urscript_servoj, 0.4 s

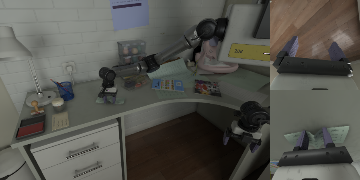R joints -2 50 23 75 46 -95 134, 346 -695 763, 0 0 -100, 34 -94 0, 43. L joints 42 16 -76 103 44 -97 78, 380 -7 731, 0 0 -100, 0 100 0, 94. Torso joints 301. Camera 978 -250 1263, -80 -35 -49, -40 92 0
servoj([-0.0268, 0.8757, 0.3940, 1.3030, 0.8080, -1.6600, 2.3339]) # right
rq_move(138) # right
servoj([0.7246, 0.2767, -1.3284, 1.7905, 0.7724, -1.6896, 1.3600]) # left
rq_move(0) # left
set_torso([0.301])

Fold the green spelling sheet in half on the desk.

servoj([-0.0297, 0.8713, 0.3924, 1.3010, 0.8052, -1.6539, 2.3332]) # right
rq_move(149) # right
servoj([0.7240, 0.2786, -1.3285, 1.7936, 0.7727, -1.6908, 1.3609]) # left
